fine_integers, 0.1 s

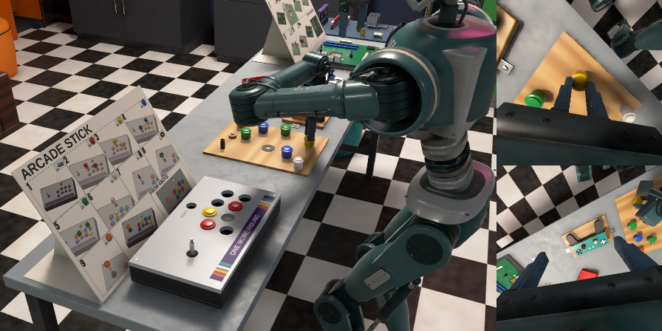R 353 -222 1147, 0 0 -100, 0 100 0, 110. L 343 4 897, 0 0 -100, -67 75 0, 23. Base. Camera -300 1214 1629, 49 -69 -53, -81 -58 1
35292,-22182,114658,25,31408,-2,11000,34309,406,89680,11194,-29341,-36,2268,0,0,0

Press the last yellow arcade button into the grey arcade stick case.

35291,-22181,114657,25,31408,-2,11000,34309,407,90880,11189,-29344,-28,13,-24,15,2
